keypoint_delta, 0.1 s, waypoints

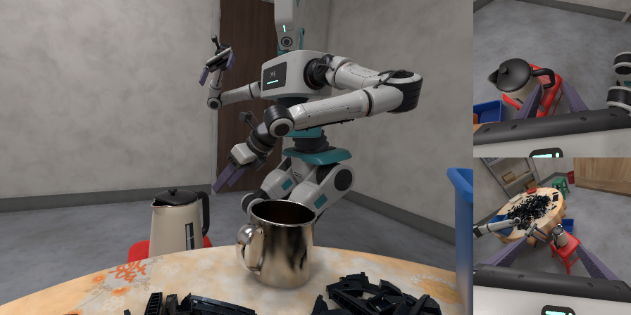R -96 -173 1018, -9 59 -80, -84 39 38, 128. L -30 198 675, -50 75 44, 61 -6 79, 54. Camera 823, 1 17 99, 100 -3 0

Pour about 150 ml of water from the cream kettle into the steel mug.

done
